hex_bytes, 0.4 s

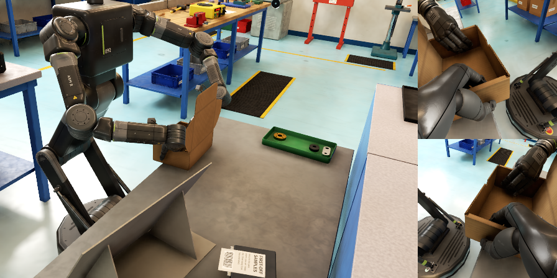R -121 747 1269, -40 89 20, 37 -4 93, 5, tips 14 38 123, 20 58 125, 4 58 124, -12 62 121, -28 58 109. L -33 749 1476, -41 90 15, 41 3 91, 5, tips 16 -36 123, 22 -54 125, 4 -57 122, -11 -54 121, -28 -87 110. Base. Camera 776, 4 46 89, 100 -8 0

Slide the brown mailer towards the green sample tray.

82382D7338146F87BBFFF81A88E7A57FE7A77DA7FF7CA7E78007D97F38017D37F57F87E07AE7C27CD82AFFF800800800800800800800800800800800800800800800800800800
